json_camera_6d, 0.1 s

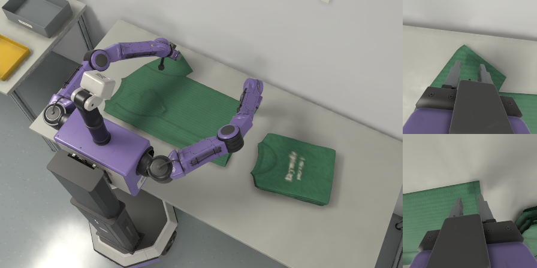R 237 -129 2013, 4 37 93, 88 43 -20, 37. L -138 -415 2154, 26 -1 96, 84 49 -22, 42. Base. Camera 2582, 1 -45 -89
{"right": {"position": [0.237, -0.129, 2.013], "rotation": [0.471, -0.826, 0.310, 0.881, 0.426, -0.205], "gripper": 0.037}, "left": {"position": [-0.138, -0.415, 2.154], "rotation": [0.472, -0.870, -0.142, 0.841, 0.493, -0.223], "gripper": 0.042}, "base": [0.000, 0.000, 0.000]}

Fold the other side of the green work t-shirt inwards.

{"right": {"position": [0.250, -0.140, 2.023], "rotation": [0.469, -0.836, 0.285, 0.881, 0.424, -0.209], "gripper": 0.034}, "left": {"position": [-0.135, -0.435, 2.167], "rotation": [0.390, -0.891, -0.232, 0.874, 0.437, -0.213], "gripper": 0.042}, "base": [0.000, 0.000, 0.000]}
